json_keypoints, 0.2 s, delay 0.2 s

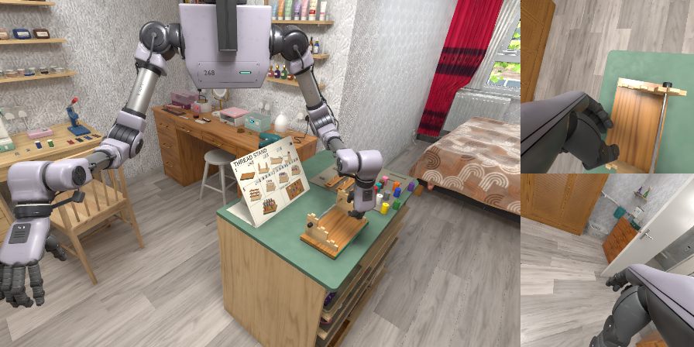R 592 -425 1009, 0 0 -100, 100 0 0, 96, tips 15 -12 123, 26 105 124, 5 106 125, -16 106 122, -40 102 103. L 285 435 907, -66 8 -74, -75 -4 66, 27, tips 15 -26 124, 22 -68 125, 5 -68 125, -11 -40 66, -27 -37 59. Base. Camera 1052 -20 1510, -86 12 -49, 13 99 2
{"right": {"points": [592.4, -424.9, 1128.9, 534.4, -424.9, 1008.9, 650.4, -425.0, 1008.9], "thumb": [15.0, -12.0, 123.1], "index": [25.9, 105.4, 124.4], "middle": [5.0, 106.2, 125.3], "ring": [-16.1, 106.2, 121.7], "little": [-39.7, 102.0, 103.2]}, "left": {"points": [364.3, 425.7, 995.7, 267.1, 434.0, 922.1, 302.1, 435.9, 891.0], "thumb": [14.7, -25.9, 124.0], "index": [22.4, -68.0, 125.3], "middle": [5.0, -67.6, 124.9], "ring": [-11.3, -40.1, 66.1], "little": [-27.0, -37.3, 59.1]}, "base": [0.0, 0.0, 0.000]}

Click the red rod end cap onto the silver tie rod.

{"right": {"points": [592.2, -424.7, 1128.7, 534.2, -424.7, 1008.8, 650.2, -424.7, 1008.7], "thumb": [15.0, -11.9, 123.1]}, "left": {"points": [363.8, 425.9, 996.2, 266.7, 434.5, 922.4, 301.7, 436.4, 891.4], "thumb": [14.7, -25.8, 123.8], "index": [22.5, -68.2, 125.8], "middle": [5.0, -67.7, 124.9], "ring": [-11.5, -40.1, 65.6], "little": [-27.4, -37.8, 58.4]}, "base": [-1.0, 1.5, 0.009]}
